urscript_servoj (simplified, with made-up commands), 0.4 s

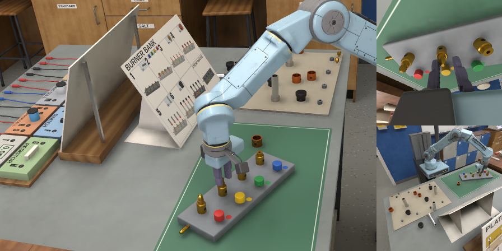R joints -26 49 14 76 -30 65 50, 573 345 75, 1 0 -100, -43 -90 0, 24. Torso joints 518. Base. Camera 262 1320 860, 31 -80 -52, -95 -30 -11
servoj([-0.4589, 0.8567, 0.2409, 1.3331, -0.5314, 1.1398, 0.8786])
rq_move(169)
set_torso([0.518])
set_base([0.000, 0.000, 0.0000])

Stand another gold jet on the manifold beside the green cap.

servoj([-0.4531, 0.7949, 0.2393, 1.3076, -0.5464, 1.2527, 0.8104])
